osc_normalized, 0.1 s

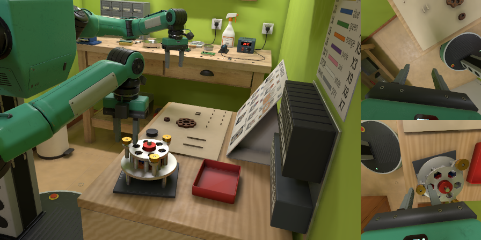R 490 -201 120, 0 -1 -100, 100 8 0, 38. L 470 429 184, 0 0 -100, -70 -71 0, 60. Camera 766 -878 503, -17 90 -41, 98 21 6

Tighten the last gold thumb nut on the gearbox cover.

[0.000, 0.000, 0.000, 0.000, 0.000, 0.000, 0.34, 0.000, 0.000, 0.000, 0.000, 0.000, 0.000, -0.10]
